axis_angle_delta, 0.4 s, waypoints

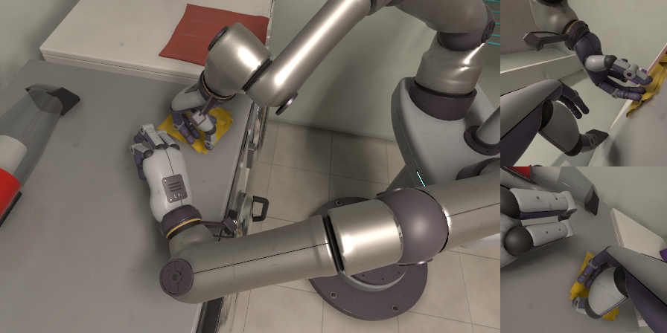R 645 18 27, -14 11 -98, 75 -64 -18, 26, tips 16 30 137, 24 73 138, 6 73 138, -11 31 88. L 739 79 66, 57 -70 -44, 4 56 -83, 40, tips 17 -23 137, 25 -80 138, 5 -80 138, -11 -31 88. Camera 607 453 574, -9 -55 -83, -100 8 5

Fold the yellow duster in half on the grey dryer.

right position: 0.0 0.0 0.5; rotation: 0.42 -0.87 -0.27 0.1; gripper: 2.7; thumb: 0.0 -0.1 0.0; index: 0.0 0.1 0.0; middle: 0.0 0.0 0.0; ring: 0.0 0.0 0.0
left position: 0.0 0.0 0.0; gripper: 4.1; thumb: 0.0 0.1 -0.1; index: 0.0 0.0 0.0; middle: 0.0 0.0 0.0; ring: 0.0 0.0 0.0
